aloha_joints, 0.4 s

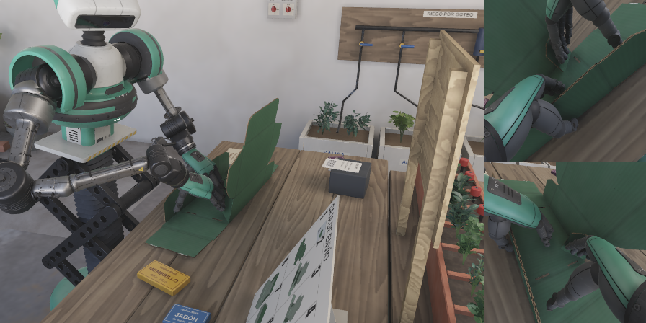R joints 25 51 -29 115 71 -62 3, 439 -136 826, -19 24 -95, 78 62 0, 96, tips 15 -12 123, 21 106 124, 4 105 125, -12 107 121, -27 102 104. L joints 28 18 -57 120 -1 -90 48, 397 -33 798, 1 0 -100, -97 23 -1, 69, tips 18 -19 124, 21 -104 125, 4 -102 126, -13 -105 122, -28 -102 104. Torso joints 230. Base. Camera 907 -1038 1406, -32 86 -41, 94 35 0
[0.491, 0.307, -0.995, 2.090, -0.012, -1.564, 0.834, 0.72, 0.018, -0.019, 0.124, 0.021, -0.104, 0.125, 0.004, -0.102, 0.126, -0.013, -0.105, 0.122, -0.028, -0.102, 0.104, 0.440, 0.897, -0.503, 2.010, 1.231, -1.082, 0.044, 1.00, 0.015, -0.012, 0.123, 0.021, 0.106, 0.124, 0.004, 0.105, 0.125, -0.012, 0.107, 0.121, -0.027, 0.102, 0.104, 0.230, 0.000, 0.000, 0.000]

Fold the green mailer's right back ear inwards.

[0.492, 0.303, -0.990, 2.074, 0.006, -1.565, 0.828, 0.70, 0.017, -0.021, 0.124, 0.021, -0.104, 0.125, 0.004, -0.103, 0.126, -0.013, -0.105, 0.121, -0.028, -0.103, 0.103, 0.368, 0.969, -0.447, 2.038, 1.268, -1.038, 0.039, 0.78, 0.015, 0.002, 0.124, 0.021, 0.089, 0.125, 0.004, 0.091, 0.125, -0.012, 0.093, 0.122, -0.027, 0.089, 0.109, 0.230, 0.000, 0.000, 0.000]
